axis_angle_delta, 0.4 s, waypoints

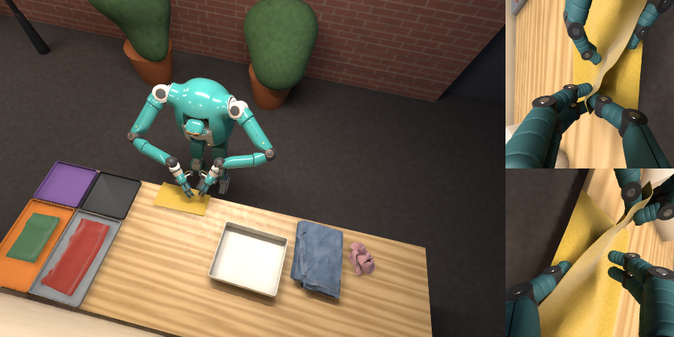R 473 50 839, 43 58 -70, 67 32 67, 46, tips 0 -32 145, 12 31 147, -12 31 147. L 476 130 884, 63 -34 -70, -75 0 -66, 0, tips 0 4 146, 12 -5 147, -12 -2 147. Base. Camera 1102 514 2483, -48 -6 -87, -23 97 5

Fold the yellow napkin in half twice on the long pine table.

right position: 0.4 -2.6 0.0; rotation: -0.03 -0.01 -1.00 2.8; gripper: 4.6; thumb: 0.0 0.0 0.0; index: 0.0 0.0 0.0; middle: 0.0 0.0 0.0
left position: 0.0 0.0 0.0; thumb: 0.0 -2.7 -1.8; index: 0.0 2.1 -1.2; middle: 0.0 2.1 -1.2
base: 0.0 0.0 0.0
